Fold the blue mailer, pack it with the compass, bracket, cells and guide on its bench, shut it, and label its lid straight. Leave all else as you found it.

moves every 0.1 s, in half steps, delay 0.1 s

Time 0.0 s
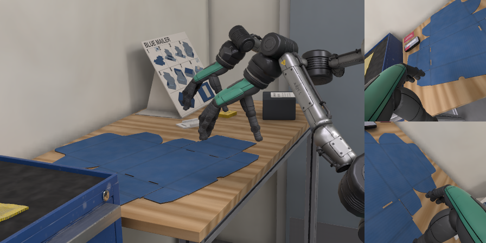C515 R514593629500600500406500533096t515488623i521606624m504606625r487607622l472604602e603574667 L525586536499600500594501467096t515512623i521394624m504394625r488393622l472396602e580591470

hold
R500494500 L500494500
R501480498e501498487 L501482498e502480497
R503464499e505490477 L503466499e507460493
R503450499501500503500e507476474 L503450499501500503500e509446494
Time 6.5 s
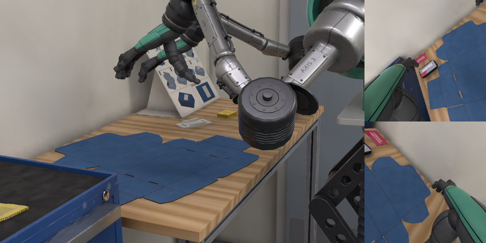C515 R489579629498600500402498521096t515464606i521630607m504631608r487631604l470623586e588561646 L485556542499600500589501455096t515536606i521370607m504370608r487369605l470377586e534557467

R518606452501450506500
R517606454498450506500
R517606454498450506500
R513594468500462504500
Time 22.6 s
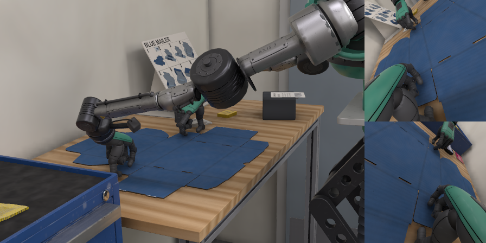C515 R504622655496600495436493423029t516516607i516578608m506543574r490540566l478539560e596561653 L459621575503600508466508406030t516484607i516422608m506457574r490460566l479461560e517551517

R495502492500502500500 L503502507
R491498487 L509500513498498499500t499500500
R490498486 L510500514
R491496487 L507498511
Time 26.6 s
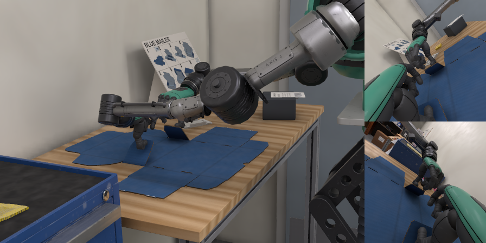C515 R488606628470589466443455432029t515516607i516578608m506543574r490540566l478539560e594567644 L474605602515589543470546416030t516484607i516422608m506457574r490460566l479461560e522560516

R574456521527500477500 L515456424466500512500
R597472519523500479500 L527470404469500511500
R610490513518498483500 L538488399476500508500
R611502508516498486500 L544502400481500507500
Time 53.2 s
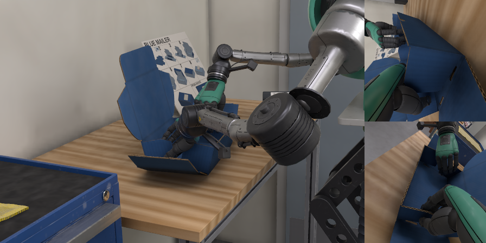C515 R522608626504600498454500411000t513541624i522552625m504557626r488557620l472551610e610564658 L488612577434570529460501408000t513459624i520445626m504448625r488449620l473443609e540564466

Rt507515494i499495498m501493497r501495498 L492516497
hold
R503514499499500497500
R497518501496500491500 L495518497t506486495r499500500
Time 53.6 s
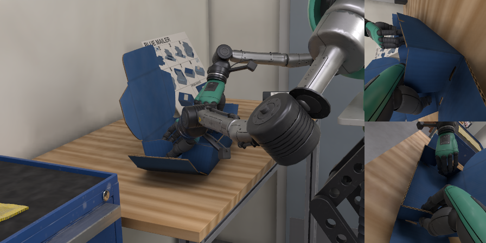C515 R521608626504600498454500411000t513541624i521552625m504557626r488557621l472551610e610564658 L488612577435570529461501408000t513459624i521445626m504448625r488449620l473443609e540564466

R493522503494500480500 L495522497
R491524504493500474500 L497526498
R491524504494500472500 L498526496
R493518503496500481500 L498520496
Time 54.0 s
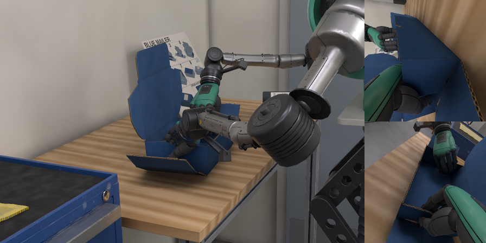C515 R520611627517598493454501411000t514541624i521553625m504557626r488556620l472551610e604564655 L489614577435570529461501408000t515459624i521445626m504448625r487449620l473443609e541564466

Rt507515495i499494498m500492497r500497498 L495514497498500499500
hold
Lt505485495m500506498r501499501
hold
R504508498502502504500t508516494i499493497m500492496r500499500
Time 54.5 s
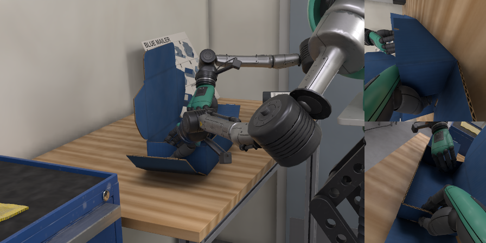C515 R520611627522597491454503411000t514541624i521553626m504556626r488555619l472551610e599563654 L489615577435570529460501408000t515459624i521445626m504448625r487449620l473443609e541564466

R507506497505502510500
R508504498505500510500
Li499511495m501506497r500501500
hold
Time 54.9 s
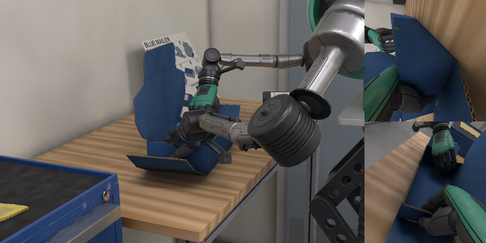C515 R520611627517598494454502411000t514541624i521553625m503557626r487555619l472551610e602563655 L489615577435570529460501408000t515459624i521444626m504448625r488448621l473443609e541564466

hold
L497512498500500504500
L497512498503500511500t505478491i500516494m500509496r500502499
L497514498503500514500t506473487i499519491m500510494l500501500
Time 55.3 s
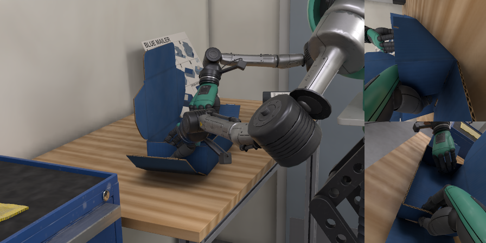C515 R520610627516598494454502411000t514541624i521553625m503557626r487555620l472551610e603563655 L489615577433568530460501408000t516459624i520444625m504448625r488449621l473443609e542565466

L498516496503500514500t505473487r500502499
L500518496503500511500t503472486i495520490
Lt500469484i492514494m502507497l500501500
Lt500469484i493515493
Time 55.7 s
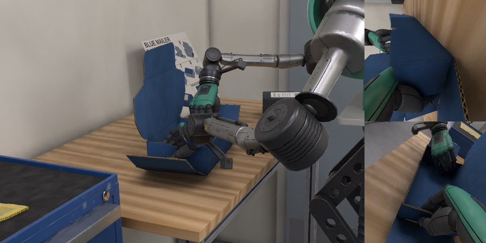C515 R520610627516598494454502411000t514541624i521553625m503556626r487554620l472551610e603563655 L488614577428563531461500408000t518459624i524445625m502449625r488450620l473444609e544566466

Rt509516494m501491495r500500501
L499520494501500506500i498518492m502509495l500501500
hold
Rt507511496i500495498m501494497r500499500
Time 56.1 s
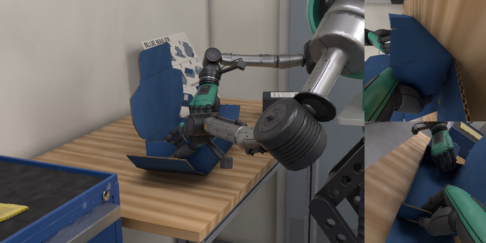C515 R520611627516598494454502411000t514541624i521553625m503556626r487555620l472551610e603563655 L488614577429563531460500408000t517457623i519444626m503448626r488449621l473445609e543566466

R503506499t502503499i500499499m500498499r500500499 L500520496500500507500
R502502501t500499500i500501500m500501500r500501500l500501500 L500520496497500508500
R502500501t500499500i500501500r500502500l500502500 L500520496496500507500
R501498503t500498500i500502500m500502500r500503500l500503500 L500520496496500507500
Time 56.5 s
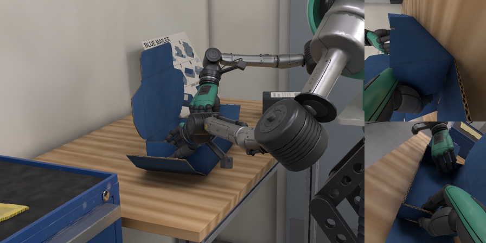C515 R520611627517598494454502411001t514540624i521554625m504557626r487555620l472551610e603563655 L488614577428563530461499408000t517457623i522444626m504448626r488450621l473445609e544566466

R499496502t500498500i500502500m500502500r500503500l500503500 L501520498496500507500
R496488502t501494500i500507500m500506500r500506500l500506500 L501520498496500507500
R493468503t501489500i500512500m500510499r500511501l500514500
R493450507t501484500i500516500m500512499r500516501l500519500e494478513
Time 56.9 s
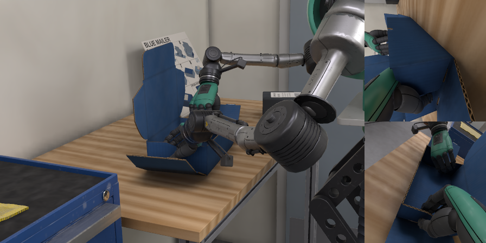C515 R520609627517598494454502411007t514537624i521557625m504561626r487559620l472555610e603563655 L488614577428564527460495408000t518457623i522444626m504449625r488450620l473445609e544567467

R497442517501500503500t500484500i500515500m500513499r500512501l500518500
R506444532503498507500t500489500r500510501l500512499
R520452558504494512500m500504500r500504500l501506499
R532458577504492517500r500502500
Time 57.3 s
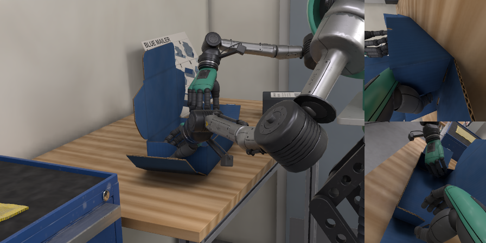C515 R520598631514599495454502411042t515519624i521575625m504576625r487575621l472577610e603559659 L488614577428563527460494408000t518457623i522444626m504449625r488450620l473445609e544567467

R537460587505490518500
R538466590505492518500
R537486592499496513500
R537506594490498508500
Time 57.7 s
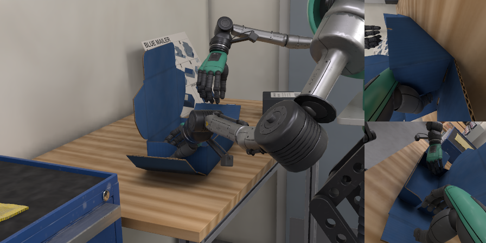C515 R527589651499600499460499408045t515517624i521576625m504577625r487577621l473579609e615554667 L489614578428563527460494408000t518457623i522444626m504449625r488450620l473445609e544567467

R535516598488498504500
R533528590485500505500
R520558558480500509500
R509580527477500509500
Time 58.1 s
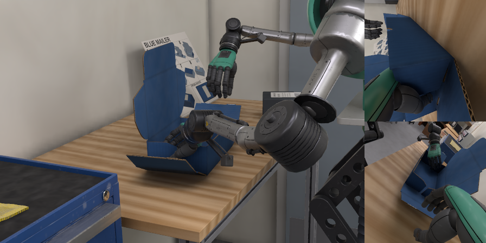C515 R533592668495599490461489409045t515517624i521576625m504577625r487577621l473579609e618553668 L489614578428563527460494408000t518457623i522444626m504449625r488450620l473445609e544567467

R500556507485500505500
R500520500
hold
hold
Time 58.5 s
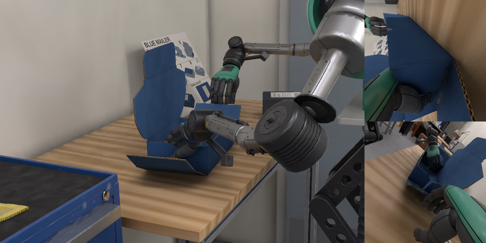C515 R535603671491597479462477410045t515517624i521576625m504577625r487577621l473579609e616557665 L489615578428563527460494408000t518457623i522444626m504449625r488450620l473445609e544567467

hold
R499514494490502505500
R497524489480502509500
R496512481479500511500
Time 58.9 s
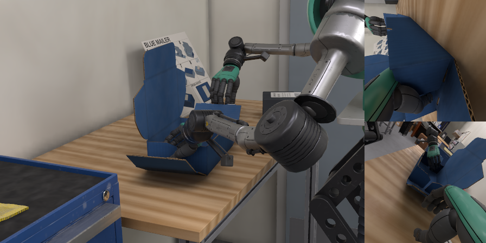C515 R535604671490597477462475411045t515517624i521576625m504576625r487577621l473579609e616557665 L489615578428563527460494408000t518457623i522444626m504449625r488450620l473445609e544567467

R490490470483500508500
R487474464484500507500e508506498
R485466460484500507500
R483470459484500507500
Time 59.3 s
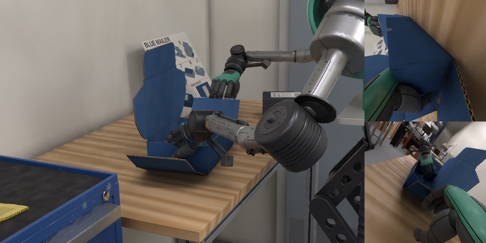C515 R533602664483591462464459416045t515517624i521576625m504576625r487577621l473579609e617560663 L489614578428563527460494408000t518457623i522444626m504449625r488450620l473445609e544567467

R480476452483500508500
R480482449483500508500
R480484449484500507500m501501501
R478488448484500507500
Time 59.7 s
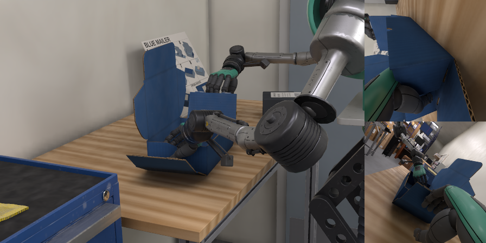C515 R529597654479586453466448421045t515517624i521576625m504576625r487577621l473579609e617563661 L489614578428563527460494408000t518457623i522444626m504449625r488450620l473445609e544567467

R479490447487500506500
R477494446490500505500
R477496446491500504500m500501500
R475500446493500503500
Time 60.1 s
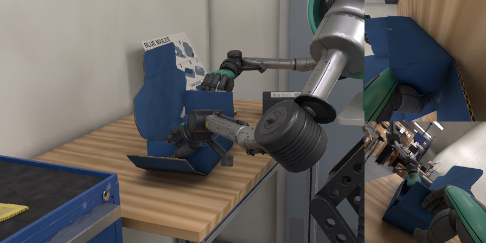C515 R525595643476580445468440427045t515517624i521576625m504577626r487577621l473579609e617567658 L489614578428563527460494408000t518457623i522444626m504449625r488450620l473445609e544567467

R476504447496500502500e491510487
R476512447500500500500i500501500m500500499
R478522453508500498500
R481532462523500498500i500502501
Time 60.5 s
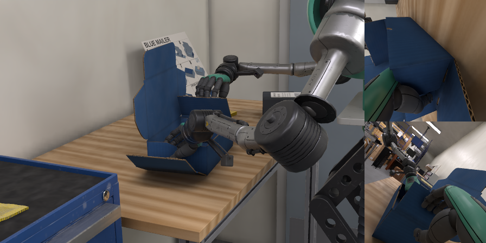C515 R520595631475578442469437429045t515517624i521575625m504577626r487577621l473579609e615570654 L489614578428563527460494408000t518457623i522444626m504449625r488450620l473445609e544567467

R482536472536502499500i499504501
R482536484545504500500
R480530490548506499500
R479526496546506498500m499499501
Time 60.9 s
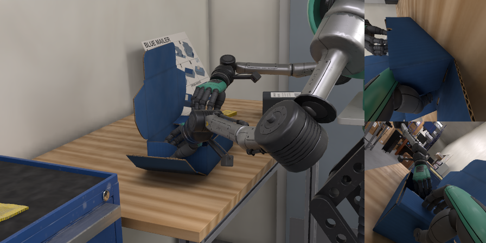C515 R516604626475591466468459415046t515517624i521578626m505578625r487577621l473579609e614569655 L489614578428563527460494408000t518457623i522444626m504449625r488450620l473445609e544567467

R478524498545506495500
R478522498546508491500i500499500
R478520498544510490500i501498500
R479518499544510490500m500499500
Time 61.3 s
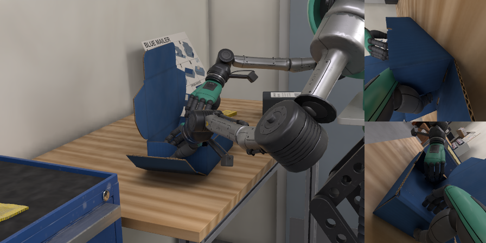C515 R512608626477597495463487408047t515516624i520579626m504577626r487577621l473579609e611567656 L489614578428563527460494408000t518457623i522444626m504449625r488450620l473445609e544567467

R481516500542510489500i500498500
R486510500526506493500i500498500
Rt500501500
R499502502502500501500
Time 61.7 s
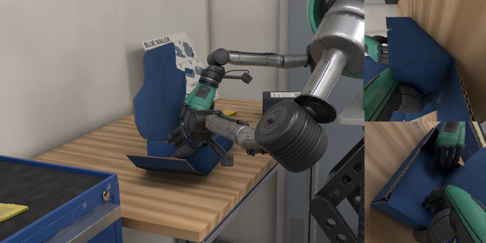C515 R509611627484596523457515411047t515516624i521577626m504577626r487577621l473579609e605564655 L489614578428563527460494408000t518457623i522444626m504449625r488450620l473445609e544567467

Rt500502500i500498499
hold
R499502502501500498500t500501500m500496500r500497500l500496500
R500502504504502498500t500512499i499494500m500496499r500494500l500494500
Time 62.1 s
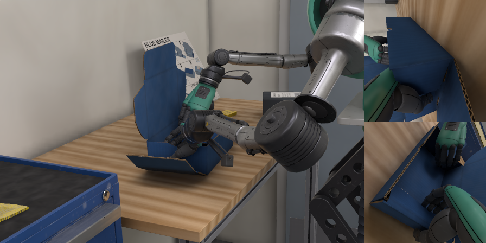C515 R509611627483596524457515411046t515516624i521577625m504577626r487577621l473579609e605564655 L489614578428563527460494408000t518457623i522444626m504449625r488450620l473445609e544567467

R498504506508502495500t501515498i499493500 Lt501471485m501508496r500500501l500501500
R500506507510502495500t500510499i500495500
R500506504510504495500t500510498i500492499m501495499r500496500l500497500 Lr500502499
R500506504509504496500t500510498i500491498m501494499l500496500
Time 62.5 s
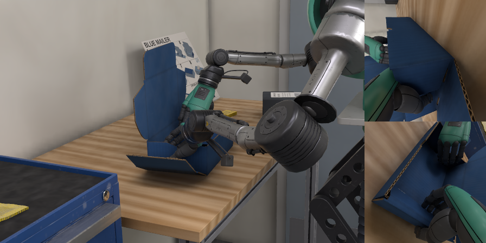C515 R509612628486595528457520412036t515523624i521574625m504574625r487571621l473573609e604564655 L489614578428563527460494408000t518457623i522444626m505448626r488450621l473446609e544567467

R498506506509502496500t501510498i500491498m500494499r500497500
R498508506510502495500t501511498i500493499m500495500r500498500l500497500
R498508506510502495500t501511497i500493499m500496499r500497500
R500508507510504495500t501512497i499493499m500495499l500498500
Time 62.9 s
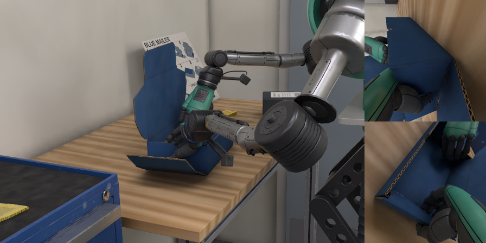C515 R509613630490593535455528415026t515528623i521568624m504569624r487567621l473569609e602563655 L489615578428563527460494408000t518457624i522444626m505448626r488451620l473446609e544567467

R501510510510504495500t501514497i499492499m500494499l500498500
R500510512t501515496i499491498r500497499
R501510513507502497500t501516496i500491498m500493499
R501510513504502500500t501516495i500490497
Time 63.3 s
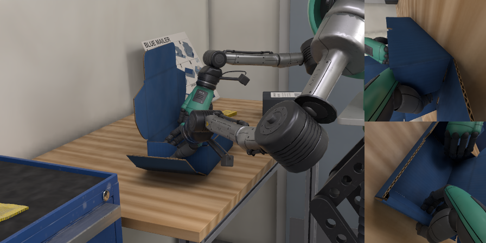C515 R509613630492591540455532417025t516529623i521568625m504569624r487566621l473567609e601563654 L489614577428563527460494408000t518457624i522444626m505448626r488451620l473446609e544567467

R501510510501502503500t501516495m500493499
R502510508498500506500t501516495i499490498r501497499
R502510508496498510500t501518495i499490498m500493499l500499500
R502510508494498513500t502519494i500489497m500492498l500498500
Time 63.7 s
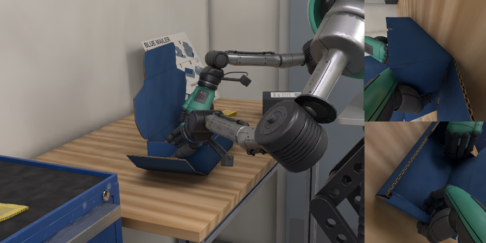C515 R510613630487591538455529416019t515532622i521565624m504567624r488564621l473567609e604563656 L489614577428563527460494408000t518457624i522444626m505448626r488451620l473446609e544567467

R502510508493498515500t502520494i500488497m500491498l500497500
R502510508493496515500t503521492i500487496r500497500
R503508507493496515500t503522492i499487496m500491497l500498500
R502508504490494515500t503522492i499487496m500491497r500497499l500498500
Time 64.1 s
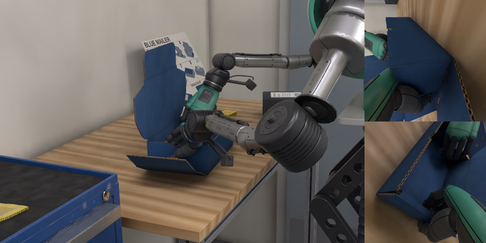C515 R510613631478592534454521414013t515535622i521562624m504564624r488563621l473564609e609564657 L489614578428563527460494408000t518457624i522444626m505448626r488451620l473446609e544567467

R501508503489494517500t504521492i499487496r500498500l500498500
R502508501490492520500t504520492m501494498l500497500 Lt501470484i498519491r500501500l500501500
R502508501491492518500t504521491i500489496m501493498r500498500
R500508500493496512500r500497499l500498500
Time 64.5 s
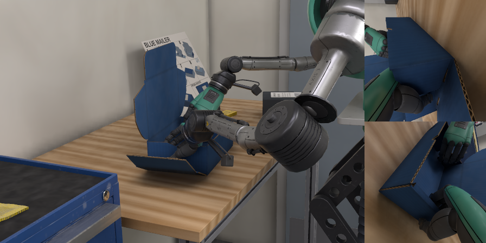C515 R510614632465590526456509410005t514539621i521558623m504560624r488561621l472561609e616566659 L489614578428563527460494408000t518457624i523444626m505449626r488451620l473446609e544567467

Rt504521491i499488496m500492497r500496499l500498500
Li493518492r501502499l500501500
hold
hold
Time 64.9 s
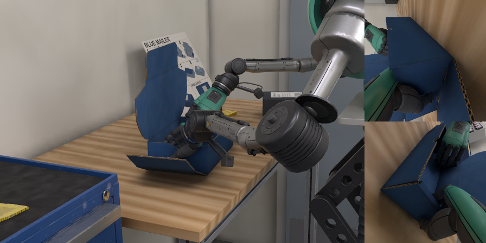C515 R510614632460589523458504409004t514539622i520557624m504559624r488560621l472560609e618566659 L489614578427563527461494408000t518457623i519444626m505448626r488451621l472448609e544567467

hold
R500508500498494515500t505519492i500490496m500494497l501498499 L499518494501500506500
R503510499496488533500t504515495i500492497m500495498 Li503519491m500509495r500502499l500501500
R507512500495486542500t504512496i500494498m500496498
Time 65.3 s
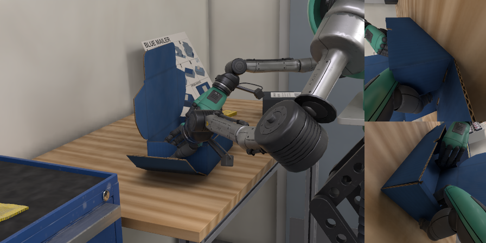C515 R510614632456587521459502409004t514539622i520557624m504559624r488560621l472560609e620566659 L489615578428563527460494408000t517457623i516445625m504448626r488451621l472448609e544567467

R506514502494486539500t504510497i500496499m500497499l501499500 Li500518491
R502518501497492524500t504510497i500497499 Lt499470485i493516493l501501500
R499522497t504509497i500498499m500498499r500498499
R499528497500498504500t503508498m500499500l500499500
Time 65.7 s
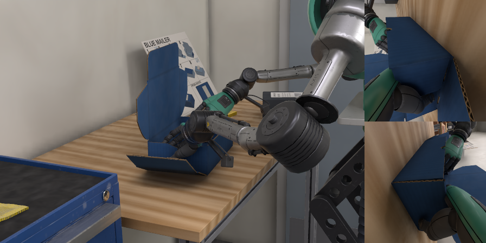C515 R510614631435574514468490406005t515537622i521557624m504558624r488559621l473560609e628568659 L488614577427562527461494408000t521458624i524445625m504450625r488452620l473449609e544567467

R499534497t502510497r500500501 L499520497t500473486i498519492m501510495l500501500
R499534497501498503500
Rt502510497
Rr500498499 Li500520491l500501500
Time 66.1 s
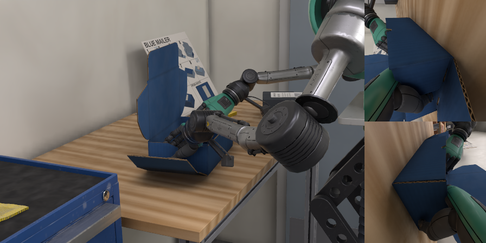C515 R510615631435575514468489406006t513536623i521556623m504558625r488559622l472560609e628568658 L489615577427563527460494408000t519457623i520444626m502449625r488452620l473450609e544567467

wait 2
Ri500499500 Lt500475487i502520491m503509495
Rr500499500 L497510493t500487495i502511496m501504498r500501500
L497502489t500501500i499500500m499500500r500499500
L496494488i499499500m499499500l500499500
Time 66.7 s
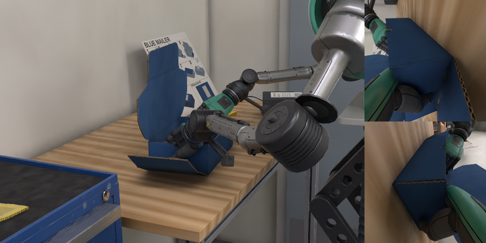C515 R510615631435575513468489406006t513536623i521557624m504558625r487559621l472561609e628569658 L489614577428563527460494408000t519457624i519444626m502449626r488451621l473451609e544567466

L494488487t499501500i499498500m500498500r500498500l500497500
L496484488t499501500i500497500r500498500l500496500
L497480489t499502499i499496499m500497499r500497500l500496500
L509466489t498510500i501492500m500491500r499489501l500487500
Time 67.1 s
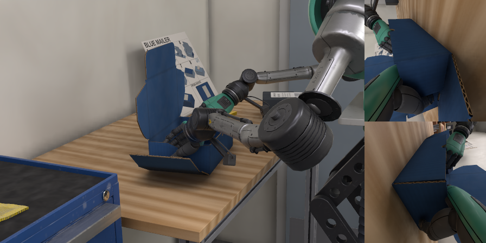C515 R510615631435575513468489406006t513537623i521557624m504558625r487559622l472561609e628569658 L490612574426562527461494408001t519460624i518442626m502446626r488449621l473449609e545565464

L522456488t497516500i502488500m500485501r500485501l500482500
L531450489t497519500i503485500m500483500r500483501l499481500
L529452488499498497500t498514500i502488500m502485499r500484500l500488501
L515462476496494483500i501494500m502491499l500490500
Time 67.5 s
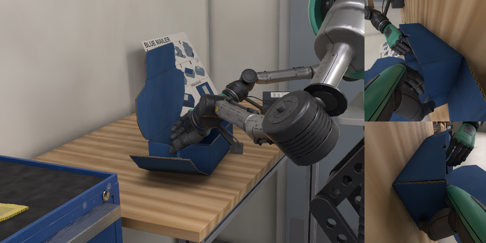C515 R510615631435575513468489406006t513537623i521557624m504558625r487559622l472561610e628569658 L495601571426561528460494408035t516478624i520427625m502429626r487431622l472428609e546559457

L500472467491490469500i501498500
L488480459489488458500
L486484455488486452500
L483486452489484450500
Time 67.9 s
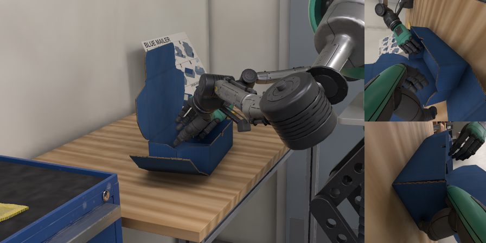C515 R510615631435575513468489406006t513537623i521557624m504558625r487559622l472561610e628569658 L497596564438576521465497406045t516483624i521423625m504423625r487423622l472421609e543551454

L482486453490484449500
L482488453490484449500
L482486453489484450500
L482488453487484449500
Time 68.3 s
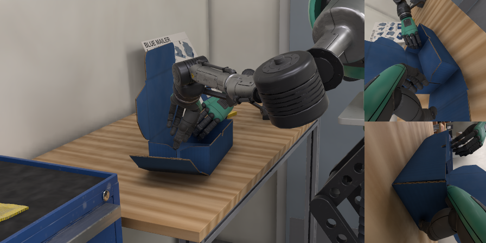C515 R510615631435575513468489406006t513537623i521557624m504558625r487559622l472561610e628569658 L496593552472596508478502403046t516483624i521423625m504423625r487423622l472420609e539542452

L483490449489484453500
L480500431497484467500
L478512411506484483500
L480518405511484493500
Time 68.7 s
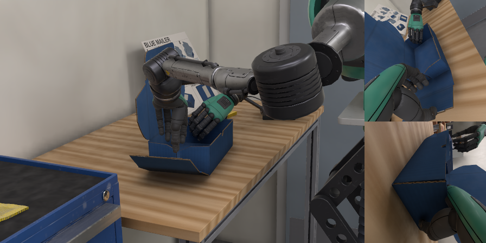C515 R510615631435575513468489406006t513537623i521557624m504558625r487559622l472561610e628569658 L494592538499600503490503401046t516483624i521423625m504423625r487423622l472420609e542533447

Re508510491 L481522410514484497500e514356478
Rt503509497 L483550437520488498500
L484578466527494498500
L495566490520500498500
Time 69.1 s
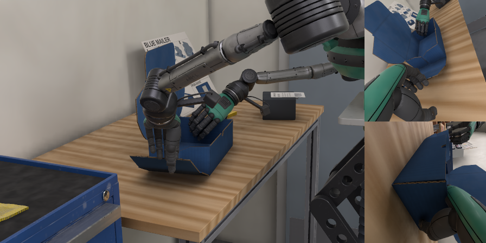C515 R510615631435575513468489406006t513537623i521557624m504558625r487559622l472561610e628568658 L491598522500599514499514401046t516483624i521423625m504423625r487423622l472420609e543515444

L497530498507500500500
hold
L500500504500500500500
hold
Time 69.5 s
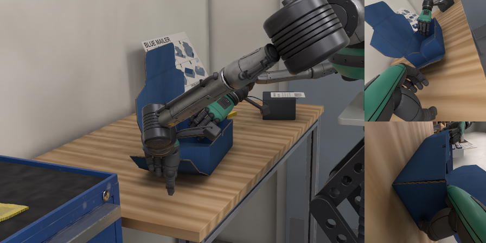C515 R510615631435575513468489406006t513537622i521557624m504558625r487559622l472561610e628568658 L491606520500597523500523403046t516483624i521423625m504423625r487423622l472420609e543522444

hold
hold
hold
L495502504
